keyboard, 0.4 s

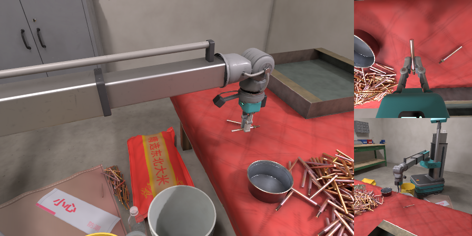R 190 426 570, 0 100 0, -22 0 98, 7. Camera 516, -2 56 83, 100 3 0

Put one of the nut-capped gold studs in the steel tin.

> d3 s23 x7
